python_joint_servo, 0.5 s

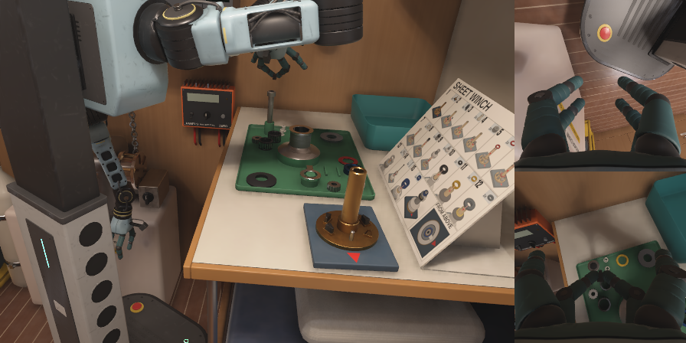R joints 112 61 -109 126 -117 61 -29, 522 -172 1099, 64 15 -76, 23 -97 0, 112, tips 19 -80 124, 19 79 124, -19 10 129, -19 -9 129. L joints 17 4 -112 17 -96 25 -126, 159 202 463, -20 2 -98, -90 -40 17, 46, tips 19 31 131, 19 -31 131, -19 -31 131, -19 31 131. Torso joints 753. Base. Camera -471 -746 1358, 75 47 -47, 55 -83 5
right.servo_j([1.951, 1.063, -1.895, 2.207, -2.036, 1.059, -0.502])
right.gripper.move(0.112)
right.move_thumb(0.019, -0.080, 0.124)
right.move_index(0.019, 0.079, 0.124)
right.move_middle(-0.019, 0.010, 0.129)
right.move_ring(-0.019, -0.009, 0.129)
left.servo_j([0.289, 0.078, -1.957, 0.298, -1.684, 0.432, -2.193])
left.gripper.move(0.046)
left.move_thumb(0.019, 0.031, 0.131)
left.move_index(0.019, -0.031, 0.131)
left.move_middle(-0.019, -0.031, 0.131)
left.move_ring(-0.019, 0.031, 0.131)
torso.move(0.753)
base.move(0.000, 0.000, 0.000)

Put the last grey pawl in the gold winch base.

right.servo_j([1.639, 1.214, -1.954, 1.782, -1.150, 0.609, -2.260])
right.move_index(0.019, 0.080, 0.124)
right.move_middle(-0.019, -0.001, 0.125)
right.move_ring(-0.019, 0.002, 0.124)
left.servo_j([0.287, 0.075, -1.953, 0.291, -1.679, 0.433, -2.202])
left.gripper.move(0.047)
left.move_index(0.019, -0.031, 0.132)
left.move_middle(-0.019, -0.031, 0.132)
left.move_ring(-0.019, 0.032, 0.132)
